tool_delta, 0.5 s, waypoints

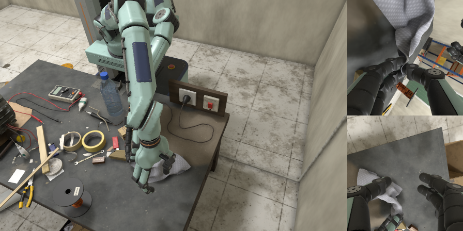R -89 762 393, 2 99 -14, -69 -9 -71, 60, tips 0 -42 177, 15 40 178, -15 40 178. L -196 835 521, -6 53 -84, 39 -76 -51, 0, tips 0 0 175, 15 -6 178, -15 -7 179. Camera 1305, -3 75 66, 100 4 0

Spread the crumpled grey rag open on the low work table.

R478492511501494541483t500513498i500489499m500490499 L503498491500500500500t500475484i500523488m500525487
